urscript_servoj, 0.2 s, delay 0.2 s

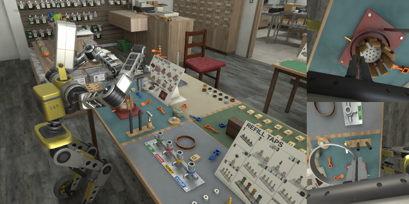R joints 169 67 -135 101 -58 115 -58, 318 -377 299, 0 0 -100, -100 4 0, 3. L joints 117 -3 -104 90 -63 76 4, 354 -92 109, 0 0 -100, 99 14 0, 8. Torso joints 296. Base. Camera -343 -1265 817, 57 67 -48, 76 -65 0
servoj([2.9562, 1.1685, -2.3508, 1.7662, -1.0137, 2.0114, -1.0054]) # right
rq_move(248) # right
servoj([2.0383, -0.0505, -1.8214, 1.5735, -1.0908, 1.3225, 0.0758]) # left
rq_move(236) # left
set_torso([0.296])
set_base([0.000, 0.000, 0.0000])

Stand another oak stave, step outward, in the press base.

servoj([2.9573, 1.1689, -2.3501, 1.7666, -1.0144, 2.0111, -1.0053]) # right
rq_move(254) # right
servoj([2.0300, -0.0538, -1.8293, 1.5759, -1.0989, 1.3132, 0.0793]) # left
rq_move(255) # left
